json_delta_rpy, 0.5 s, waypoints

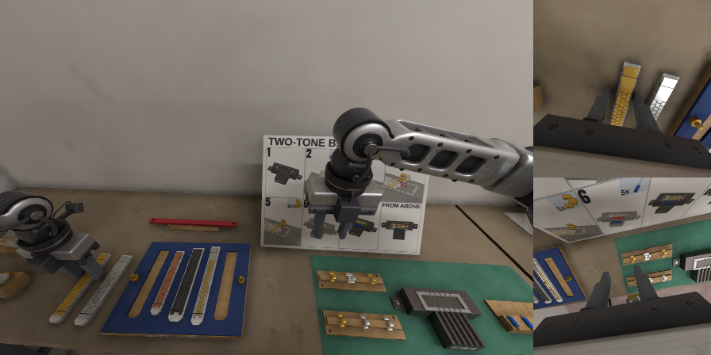R 319 -229 151, 0 0 -100, -35 -94 0, 39. L 482 301 18, 0 0 -100, -36 -93 0, 40. Base. Camera 123 -28 470, 76 -26 -59, -32 -95 0

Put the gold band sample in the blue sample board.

{"right": {"position": {"x": 0.1, "y": 0.1, "z": -0.1}}, "left": {"position": {"x": -0.1, "y": 0.0, "z": 0.0}, "rotation": {"roll": -0.1, "pitch": -0.3, "yaw": 0.0}, "grip": 0.00}}
